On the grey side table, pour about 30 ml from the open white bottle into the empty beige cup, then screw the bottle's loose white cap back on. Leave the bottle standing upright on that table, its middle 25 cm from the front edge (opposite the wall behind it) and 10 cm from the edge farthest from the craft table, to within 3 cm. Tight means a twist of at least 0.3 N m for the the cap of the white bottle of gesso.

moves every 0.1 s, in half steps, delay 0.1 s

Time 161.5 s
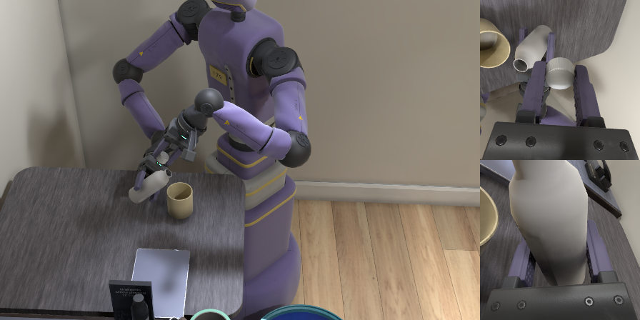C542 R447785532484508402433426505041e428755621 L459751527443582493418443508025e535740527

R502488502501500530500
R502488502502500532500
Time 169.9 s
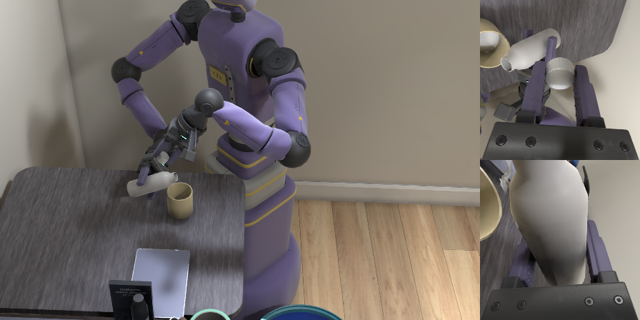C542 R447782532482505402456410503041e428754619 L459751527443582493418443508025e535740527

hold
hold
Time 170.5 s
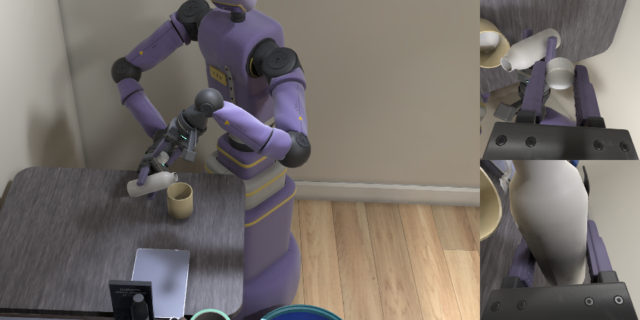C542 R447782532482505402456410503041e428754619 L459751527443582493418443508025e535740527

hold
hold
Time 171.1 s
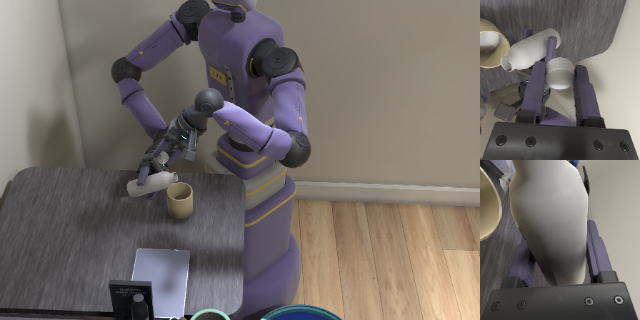C542 R447782532482505402456410503041e428754619 L459751527443582493418443508025e535740527

hold
hold
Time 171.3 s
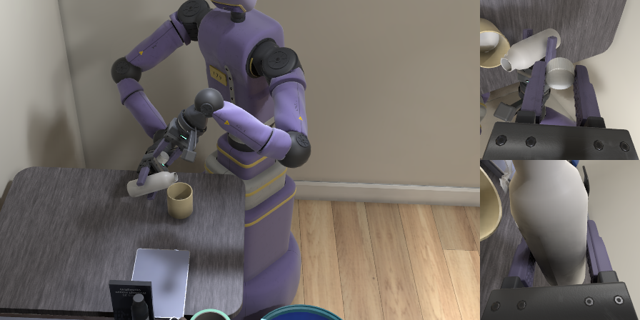C542 R447782532482505402456410503041e428754619 L459751527443582493418443508025e535740527

hold
hold
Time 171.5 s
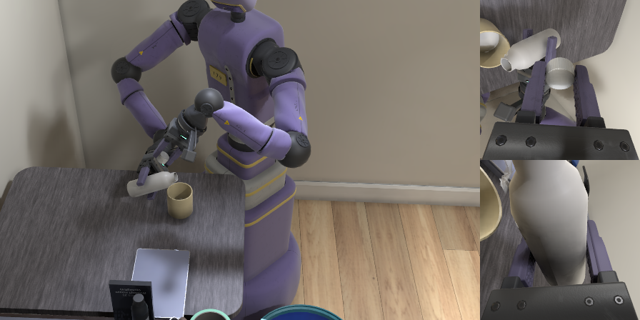C542 R447782532482505402456410503041e428754619 L459751527443582493418443508025e535740527

hold
hold
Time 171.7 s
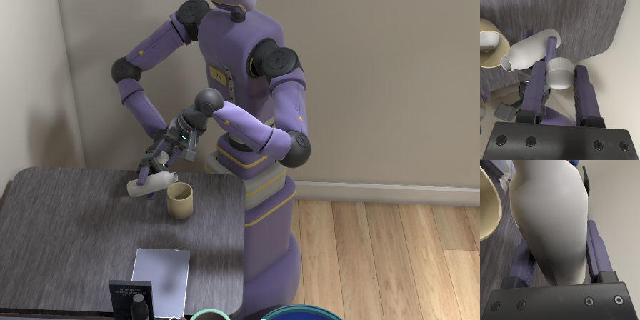C542 R447782532482505402456410503041e428754619 L459751527443582493418443508025e535740527

hold
hold
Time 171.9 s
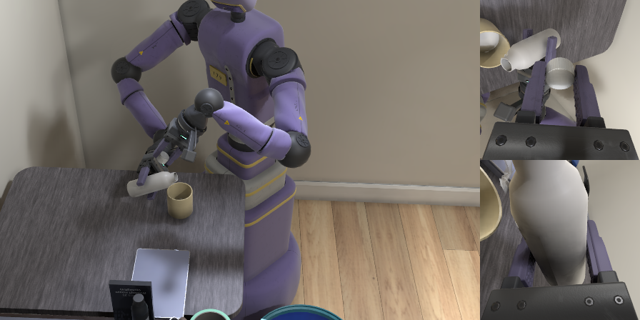C542 R447782532482505402456410503041e428754619 L459751527443582493418443508025e535740527

hold
hold
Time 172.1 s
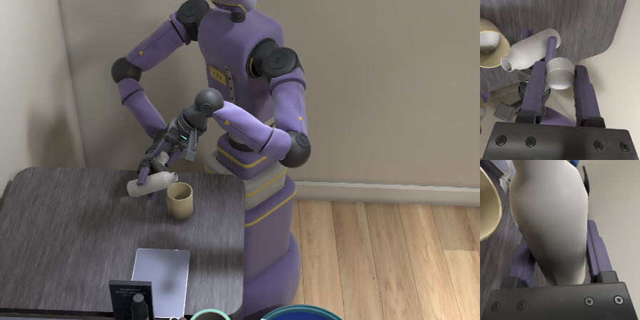C542 R447782532482505402456410503041e428754619 L459751527443582493418443508025e535740527

hold
hold
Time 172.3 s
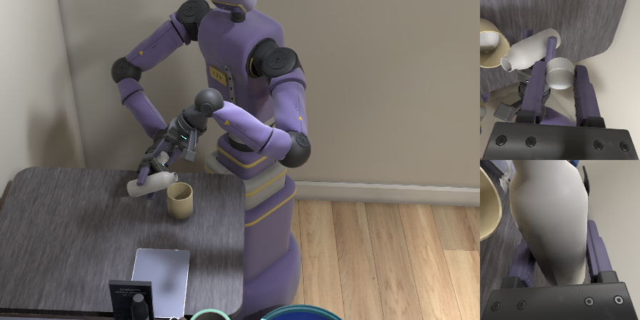C542 R447782532482505402456410503041e428754619 L459751527443582493418443508025e535740527

hold
hold
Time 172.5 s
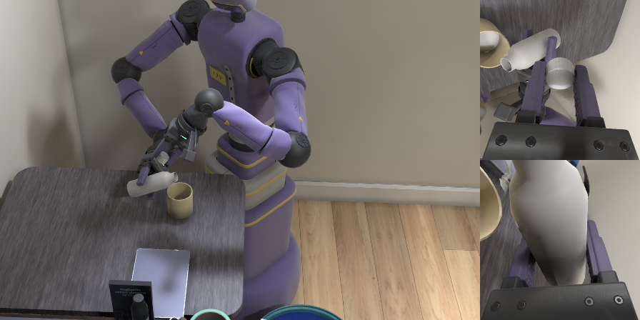C542 R447782532482505402456410503041e428754619 L459751527443582493418443508025e535740527

hold
hold
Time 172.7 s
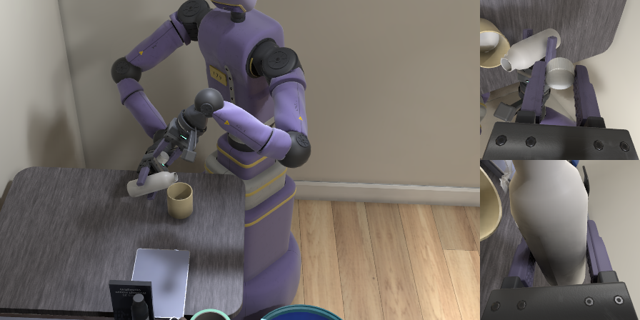C542 R447782532482505402456410503041e428754619 L459751527443582493418443508025e535740527

hold
hold
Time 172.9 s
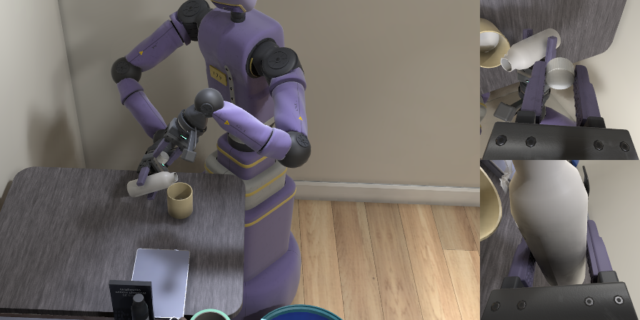C542 R447782532482505402456410503041e428754619 L459751527443582493418443508025e535740527

hold
hold
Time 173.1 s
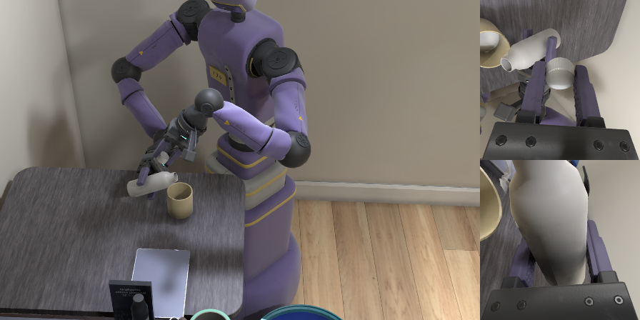C542 R447782532482505402456410503041e428754619 L459751527443582493418443508025e535740527

hold
hold
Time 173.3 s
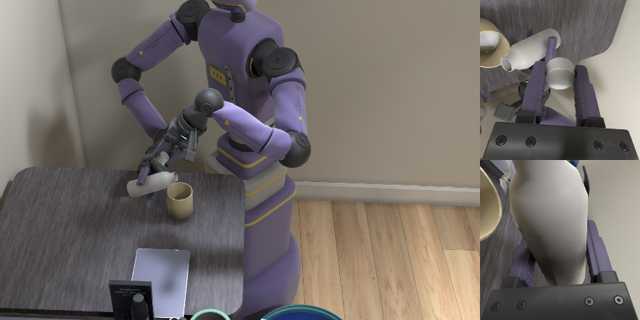C542 R447782532482505402456410503041e428754619 L459751527443582493418443508025e535740527

hold
R500498502499500496500 L499498504500490498500
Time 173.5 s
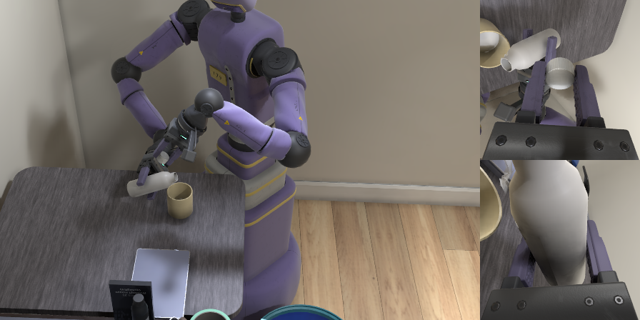C542 R447782532482505402456410503041e428754619 L459751527443582493418443508025e535740527

R500500502499500492500 L497498505501476496500
R498502502500500488500e502498498 L497500507503460495500
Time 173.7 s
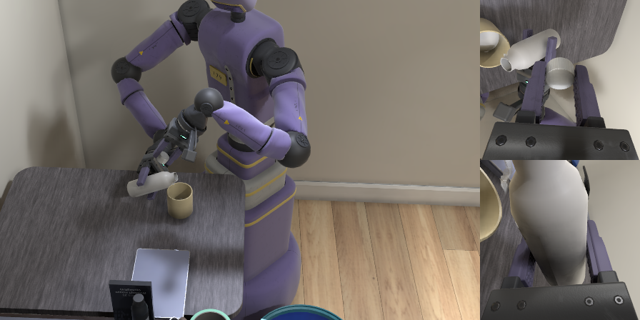C542 R447783531482505402454411503041e428754619 L459751527444582490417444503025e533740527

R498502502499500484500 L496502509505448493500
R500502502499500482500 L496502511506440491500
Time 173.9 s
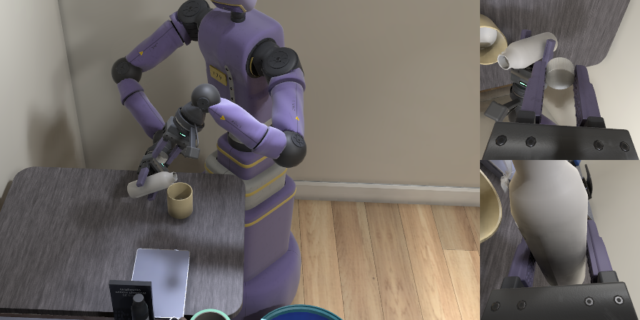C542 R447783531483506402450414504041e428754620 L458751527448584482417446487025e529739527

R498504502498498480500 L496500511506434491500e445476500
R499504504498498478500 L496500513506432491500e449458499
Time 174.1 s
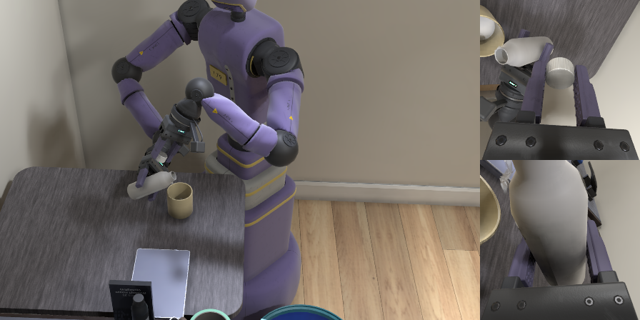C542 R447784531484507402442419504041e428755620 L458752528460587470423450460025e523737527

R499504504498500476500 L498500513506434491500e452454503
R498504502500500476500 L499500514509434492500e452456507
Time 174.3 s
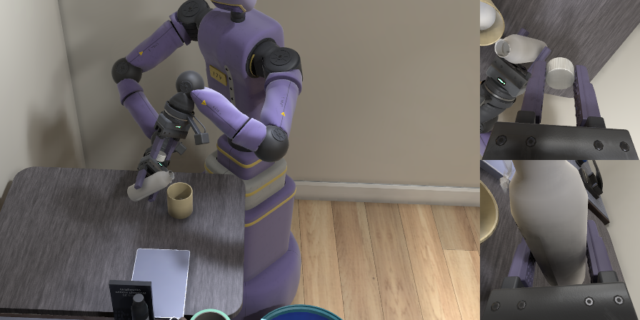C542 R447785531485508401434425504041e428755621 L457752529472589463434454441025e518732527

R498502502500500476500 L499502514509434496500e455458510
R498502502498500476500 L499502514510432498500e461460511
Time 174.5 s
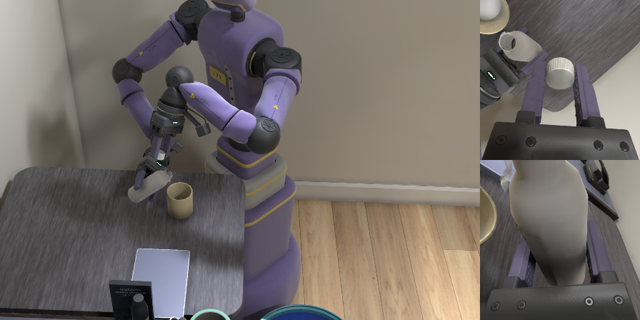C542 R446785531485509401427431504041e428756622 L457752531483590461450458424025e513727528

R498502502498500476500 L499500516512432498500e462456515
R499502504498500476500 L497500519512434500500e466456516
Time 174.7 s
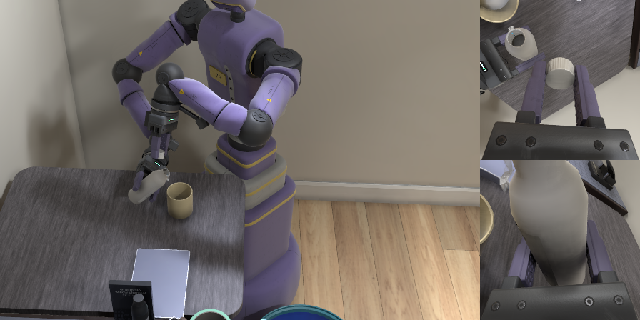C542 R446786531486509401423437505041e428757622 L457753532492592461466460415025e509722529

R499498504498500476500 L497500519513434502500e468460516
R500498502500500476500 L497500519511434502500e471466520
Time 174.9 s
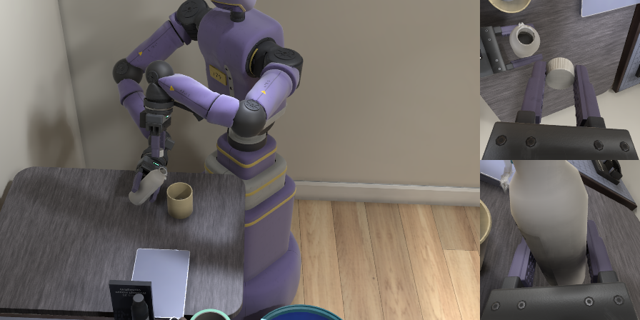C542 R446786532487510401416446505041e428757623 L456753534504594466495466406025e506718531

R500498502500500476500 L495500519511434502500e473464521
R503498504498502476500 L495500517509434506500e479470518
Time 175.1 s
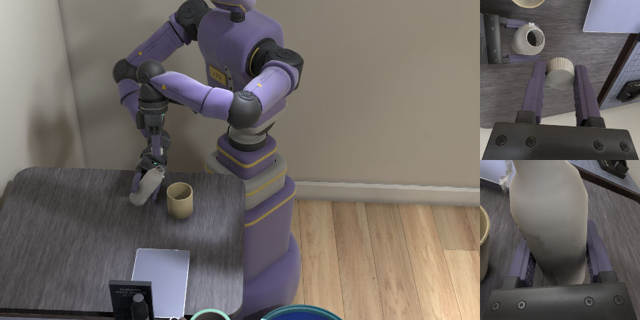C542 R446786531488511401412453505041e428758624 L456753536510595469514468406025e503713533

R503498506498502476500 L495500517510432508500e485470517
R503498506498502478500 L493500520508434509500
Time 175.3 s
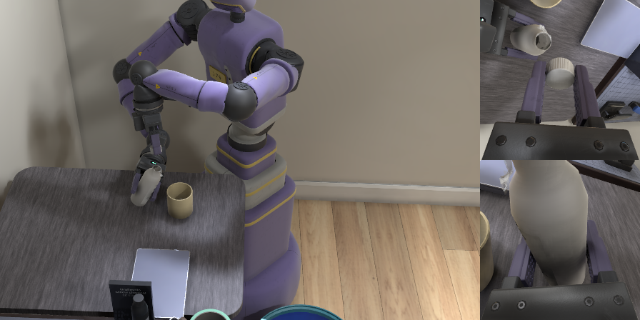C542 R446786532488511401408461507041e428758625 L455753537515596476538472412025e502710535

R503500508498502478500 L493500520508434509500
R503498514496506478500 L493502520508434511500
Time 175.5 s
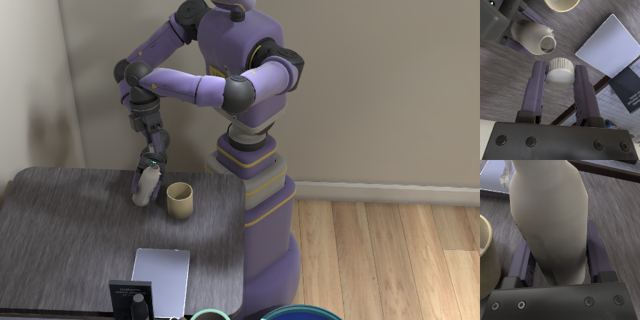C542 R446786532489512401405469507041e429759626 L454753539517597483560476424025e501710536

R502500520496510480500 L493502518506434511500
R500500522496512480500 L493502518504434509500
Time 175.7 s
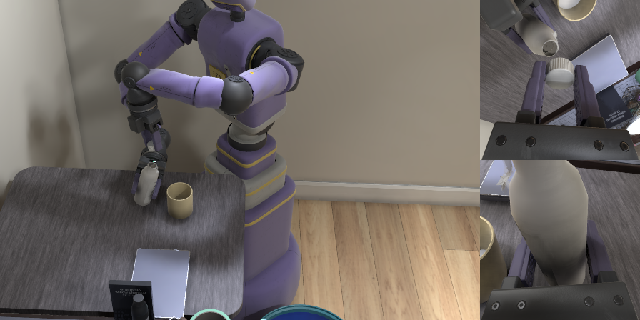C542 R446786535486511402403479512041e429761628 L453754541516598492583482447025e500710536

R500500524496514480500 L491502518502434510500e496502503
R500502524497514482500 L491500518500432512500e500494502
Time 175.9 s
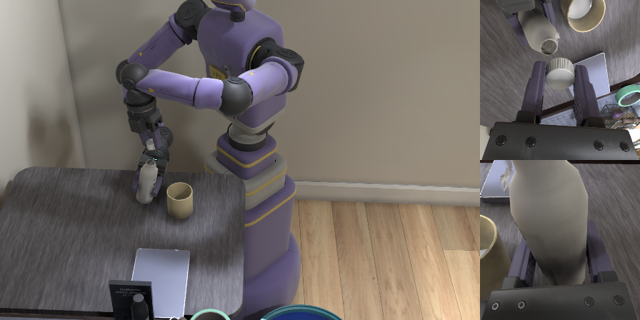C542 R446787536483511402402486515041e430762630 L452754543515599496592484463025e500710536

R500504522497514484500 L491500518498432513500
R502506520498512488500 L491500516498434513500
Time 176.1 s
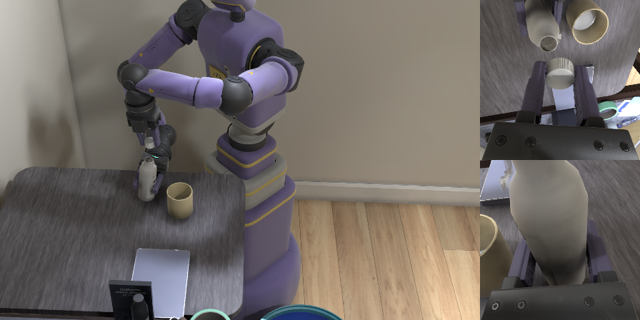C542 R446787539478512403403492521041e430764631 L450754545511599499599489489025e501710536

R501508516498508490500e503504504 L490502514498434513500
R500510512499504494500 L492506514498434511500
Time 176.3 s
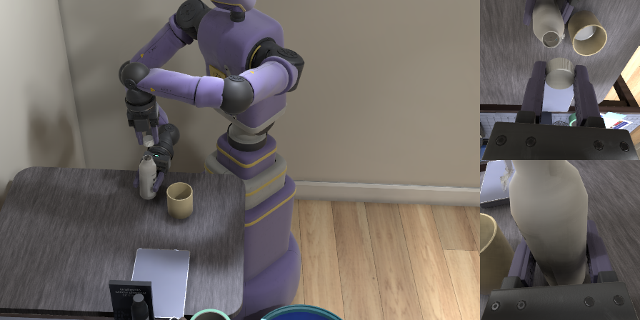C542 R446788541475512404403497525041e431765632 L449754546507600500599493514025e501709536

R501510508499504496500 L494510511497434509500
R501510504 L496522509497436507500
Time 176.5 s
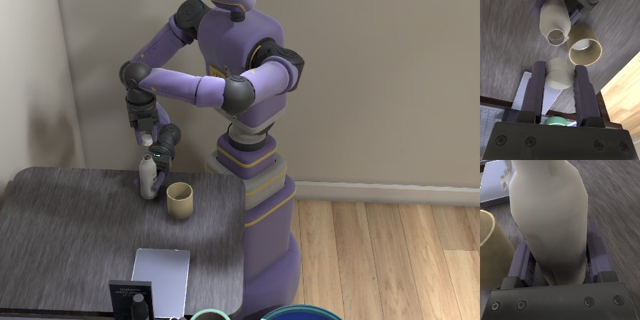C542 R446789542474512404404499526041e431765633 L448755547503600500592497539025e502710535

R502510502 L499530506497440505500
R502508502 L501526504498456502500
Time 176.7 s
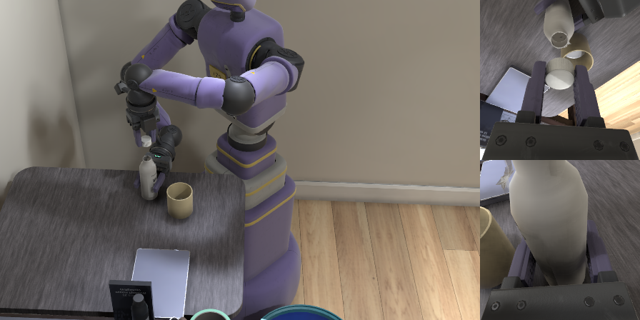C542 R446791542473512405404500527041e432766633 L447759548501600500580499560025e502711535

R500504502 L502520502500472502500
L502510502500486500500
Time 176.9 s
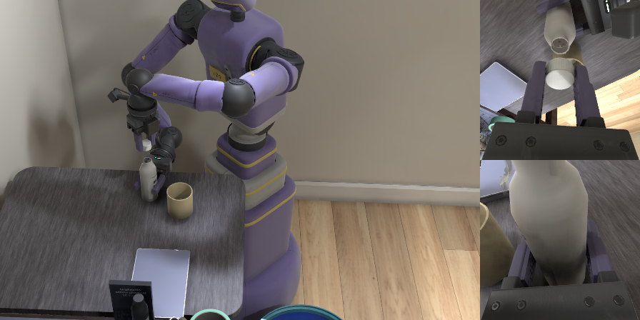C542 R446792542473512405404500527041e432766633 L447762548500600500569500573025e502712535

hold
R502498502
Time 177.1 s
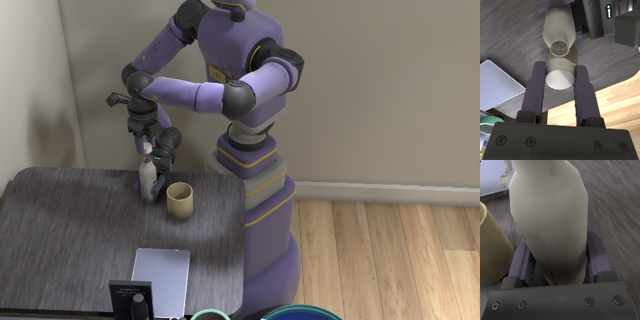C542 R446792542473512405404500527041e432766633 L447762548501600500567500574025e502712535

hold
hold
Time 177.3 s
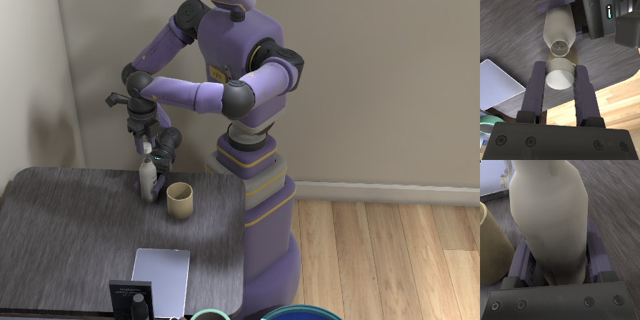C542 R446792542473512405404500527041e432766633 L447762548501600500567500574025e502712535

hold
L502500502
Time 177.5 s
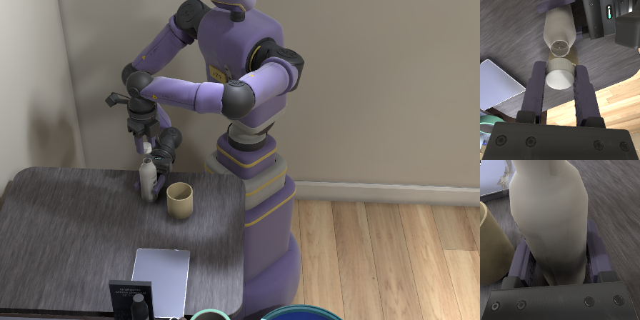C542 R446792542473512405404500527041e432766633 L447762548501600500567500574025e502712535

R502498500
L504500499
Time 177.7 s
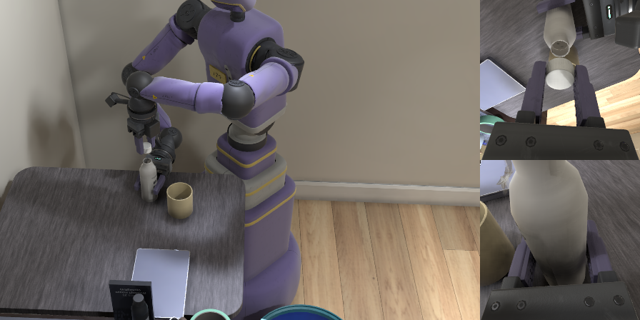C542 R446792542473512405404500527041e432766633 L447762548501600500567500574025e502712535

R502498502
L502498502
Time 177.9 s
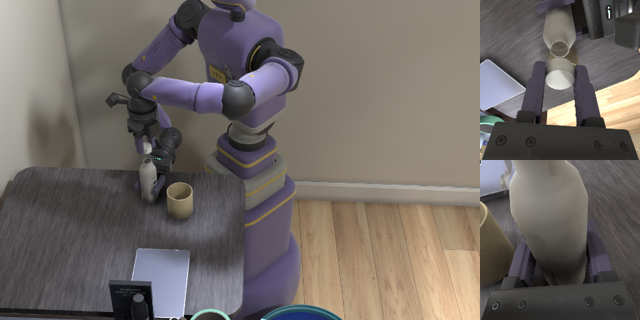C542 R446792542473512405404500527041e432766633 L447762548501600500567500574025e502712535

hold
hold
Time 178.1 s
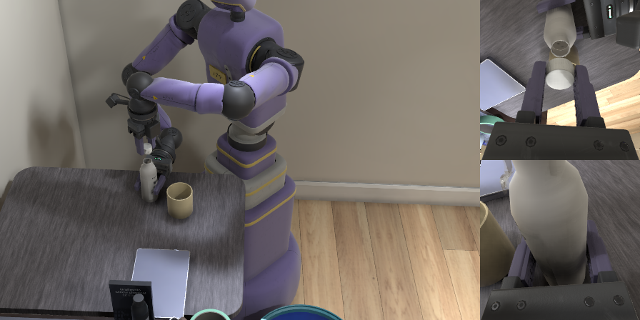C542 R446792542473512405404500527041e432766633 L447762548501600500567500574025e502712535

hold
L502506502
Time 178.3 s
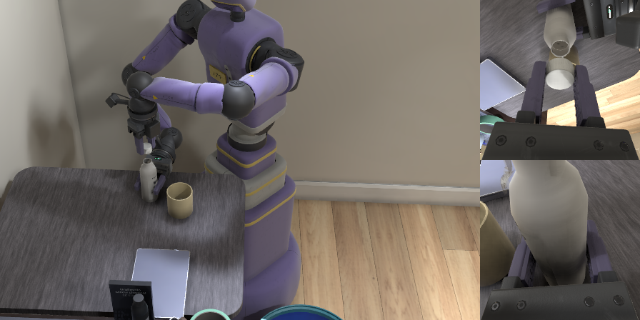C542 R446792542473512405404500527041e432766633 L447762548501600500567500574025e502712535

L503514504
L501522504e494504503
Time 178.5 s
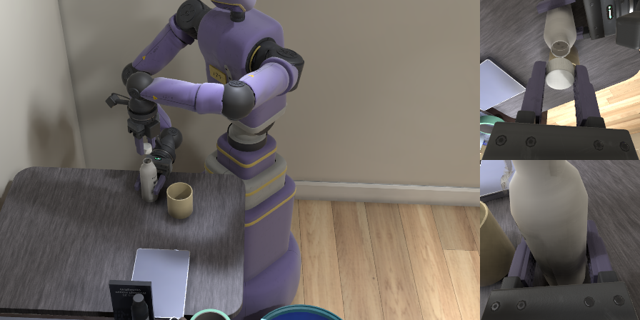C542 R446792542473512405404500527041e432766633 L447763548501600500567500574025e502713534

L500526502e492512501
L502524502e496516499
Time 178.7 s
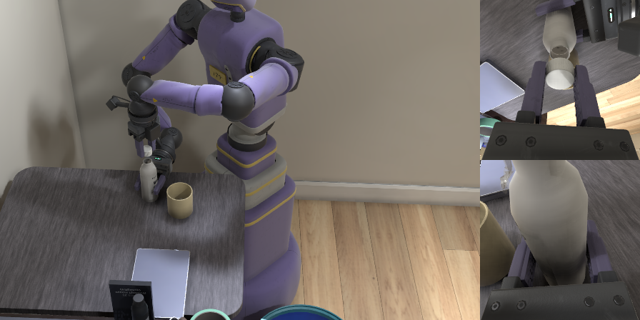C542 R446792542473512405404500527041e432767633 L447766548501600500567500574025e501714535

L502522502
L502520502
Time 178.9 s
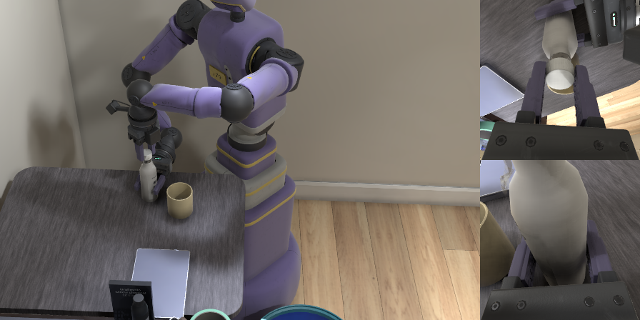C542 R446792542473512405404500527041e432766633 L447770548501600500567500574025e501715534

L502518502
L503514504
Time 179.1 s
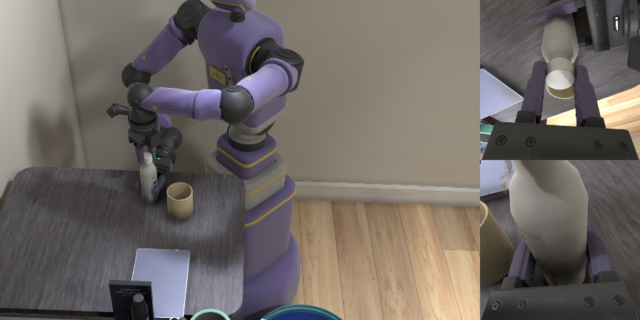C542 R446792542473512405404500527041e432766633 L447772548501600500567500574025e501716534

L502510502500502502500
L502504502500520502500
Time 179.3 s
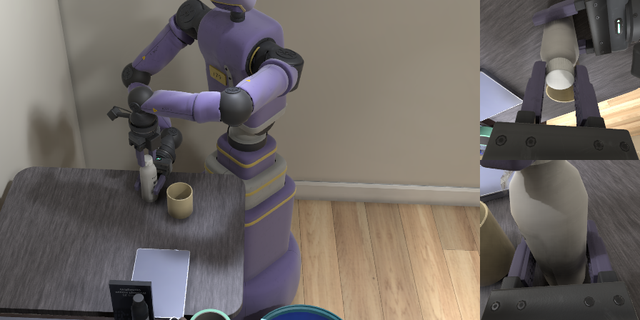C542 R446792542473512405404500527041e432766633 L447773548500600500567500574025e501717534

L502504502500542500500
L502504502500566500500
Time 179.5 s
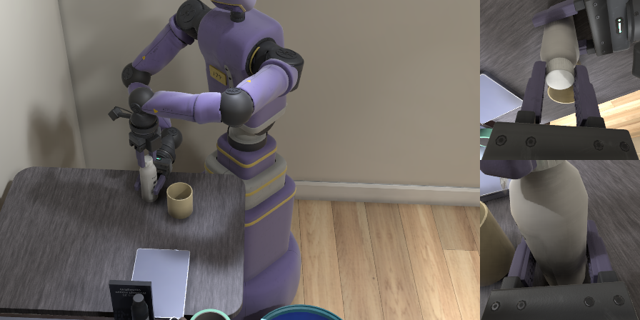C542 R446792542473512405404500527041e432766633 L447773548500600499578500562025e501717534

L502504502502584500500
L502504502502592500500e496508501
